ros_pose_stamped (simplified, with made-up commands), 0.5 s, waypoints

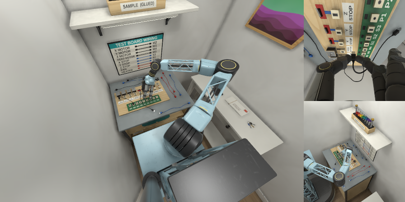R 607 20 136, -2 45 -89, -100 1 3, 10, tips 0 -20 176, 30 106 171, 0 12 178, -30 94 177. Base. Camera 5 177 904, 50 -20 -84, -37 -93 0
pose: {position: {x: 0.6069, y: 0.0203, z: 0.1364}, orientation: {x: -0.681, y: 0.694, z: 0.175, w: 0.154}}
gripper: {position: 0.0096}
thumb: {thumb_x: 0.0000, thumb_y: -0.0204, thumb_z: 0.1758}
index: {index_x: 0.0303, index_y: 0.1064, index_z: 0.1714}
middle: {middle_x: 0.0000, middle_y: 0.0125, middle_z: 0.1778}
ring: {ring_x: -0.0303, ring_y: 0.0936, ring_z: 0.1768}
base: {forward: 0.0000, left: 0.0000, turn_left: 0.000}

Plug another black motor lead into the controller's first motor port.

pose: {position: {x: 0.5533, y: 0.0786, z: 0.1512}, orientation: {x: -0.677, y: 0.690, z: 0.193, w: 0.169}}
gripper: {position: 0.0000}
thumb: {thumb_x: 0.0000, thumb_y: -0.0136, thumb_z: 0.1738}
index: {index_x: 0.0303, index_y: 0.1084, index_z: 0.1701}
middle: {middle_x: 0.0000, middle_y: 0.0004, middle_z: 0.1728}
ring: {ring_x: -0.0303, ring_y: 0.0934, ring_z: 0.1770}
